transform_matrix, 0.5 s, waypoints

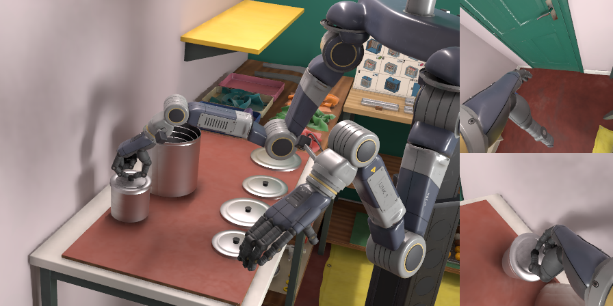R 595 -350 125, 0 0 -100, 94 -33 0, 4, tips 18 32 107, 19 59 108, 6 44 69, -10 41 62, -22 40 56. L 456 301 301, 0 0 -100, -98 -19 0, 96, tips 15 29 113, 21 -123 113, 4 -123 114, -13 -124 111, -29 -119 91. Base. Camera 896 1106 910, -34 -84 -42, -94 33 9
right matrix: 0.331 0.943 -0.005 0.595 0.943 -0.331 0.000 -0.350 -0.002 -0.004 -1.000 0.125; gripper: 0.004; thumb: 0.018 0.032 0.107; index: 0.019 0.059 0.108; middle: 0.006 0.044 0.069; ring: -0.010 0.041 0.062; little: -0.022 0.040 0.056
left matrix: 0.186 -0.982 -0.001 0.456 -0.982 -0.186 -0.004 0.301 0.004 0.002 -1.000 0.301; gripper: 0.096; thumb: 0.015 0.029 0.113; index: 0.021 -0.123 0.113; middle: 0.004 -0.123 0.114; ring: -0.013 -0.124 0.111; little: -0.029 -0.119 0.091
base: 0.000 0.000 0.000

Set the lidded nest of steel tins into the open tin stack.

right matrix: 0.331 0.943 -0.004 0.596 0.943 -0.331 0.000 -0.350 -0.001 -0.003 -1.000 0.134; gripper: 0.000; thumb: 0.018 0.040 0.102; index: 0.020 0.050 0.102; middle: 0.006 0.044 0.067; ring: -0.011 0.042 0.060; little: -0.021 0.040 0.055
left matrix: 0.187 -0.982 -0.001 0.456 -0.982 -0.187 -0.005 0.301 0.004 0.002 -1.000 0.301; thumb: 0.014 0.030 0.113; ring: -0.012 -0.123 0.111; little: -0.029 -0.120 0.089
